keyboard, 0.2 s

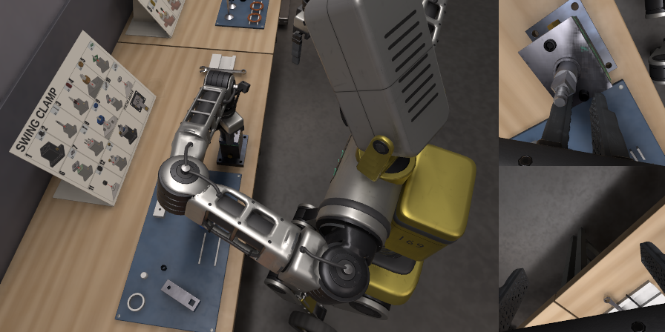R 150 664 765, 0 100 0, -65 0 -76, 110. L -82 787 550, 0 100 0, 61 0 -79, 18. Base. Camera 898, -2 87 50, 100 2 0

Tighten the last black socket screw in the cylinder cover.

L> d1 s1 q22 z4
